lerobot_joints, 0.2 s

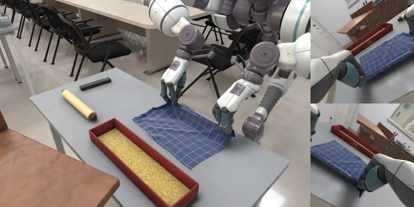R joints 147 30 -116 118 59 -67 96, 716 2 842, 0 0 -100, 100 2 0, 0, tips 20 46 154, 28 62 154, 5 59 154. L joints -38 117 70 123 58 -64 69, 713 248 850, 0 0 -100, -100 0 0, 0, tips 19 -49 154, 29 -63 155, 5 -60 154. Torso joints 278. Base. Camera 1303 580 1363, -54 -64 -55, -76 65 -2
{"right_j1.pos": 146.9, "right_j2.pos": 30.2, "right_j3.pos": -116.4, "right_j4.pos": 117.9, "right_j5.pos": 59.3, "right_j6.pos": -67.4, "right_j7.pos": 96.2, "right_grip.pos": 0, "right_thumb_x.pos": 19.9, "right_thumb_y.pos": 45.9, "right_thumb_z.pos": 154.2, "right_index_x.pos": 28.1, "right_index_y.pos": 61.8, "right_index_z.pos": 154.5, "right_middle_x.pos": 5.2, "right_middle_y.pos": 59.2, "right_middle_z.pos": 154.0, "left_j1.pos": -38.2, "left_j2.pos": 116.8, "left_j3.pos": 69.8, "left_j4.pos": 123.3, "left_j5.pos": 57.7, "left_j6.pos": -64.3, "left_j7.pos": 69.4, "left_grip.pos": 0, "left_thumb_x.pos": 19.4, "left_thumb_y.pos": -48.6, "left_thumb_z.pos": 154.0, "left_index_x.pos": 28.7, "left_index_y.pos": -63.1, "left_index_z.pos": 155.0, "left_middle_x.pos": 5.4, "left_middle_y.pos": -60.4, "left_middle_z.pos": 154.1, "t1.pos": 278.3, "forward.pos": 0.0, "left.pos": 0.0, "turn_left.pos": 0.0}

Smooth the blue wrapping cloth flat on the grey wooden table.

{"right_j1.pos": 146.1, "right_j2.pos": 30.6, "right_j3.pos": -116.7, "right_j4.pos": 119.7, "right_j5.pos": 57.4, "right_j6.pos": -67.5, "right_j7.pos": 97.1, "right_grip.pos": 0, "right_thumb_x.pos": 24.7, "right_thumb_y.pos": 78.7, "right_thumb_z.pos": 140.8, "right_index_x.pos": 28.8, "right_index_y.pos": 41.3, "right_index_z.pos": 145.8, "right_middle_x.pos": 6.6, "right_middle_y.pos": 51.2, "right_middle_z.pos": 149.6, "left_j1.pos": -38.8, "left_j2.pos": 116.1, "left_j3.pos": 68.9, "left_j4.pos": 125.0, "left_j5.pos": 56.0, "left_j6.pos": -64.2, "left_j7.pos": 70.9, "left_grip.pos": 0, "left_thumb_x.pos": 25.2, "left_thumb_y.pos": -80.8, "left_thumb_z.pos": 140.6, "left_index_x.pos": 28.0, "left_index_y.pos": -42.1, "left_index_z.pos": 145.4, "left_middle_x.pos": 6.9, "left_middle_y.pos": -52.2, "left_middle_z.pos": 149.8, "t1.pos": 278.4, "forward.pos": 0.1, "left.pos": 0.1, "turn_left.pos": 0.0}
